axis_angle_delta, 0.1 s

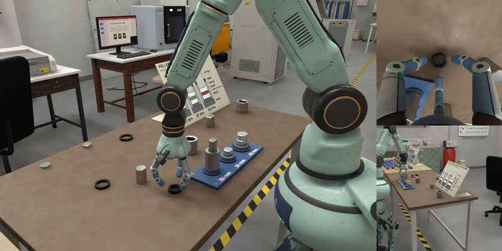R 373 -18 36, 0 0 -100, 69 -72 0, 56, tips 0 -36 147, 31 18 147, -31 18 147. Base. Camera 311 693 511, 3 -92 -39, -100 -3 0

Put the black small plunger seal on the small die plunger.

position: 0.0 0.0 -0.3; rotation: 0.55 -0.83 -0.06 0.1; gripper: 5.6; thumb: 0.0 0.0 0.0; index: 0.0 0.0 0.0; middle: 0.0 0.0 0.0
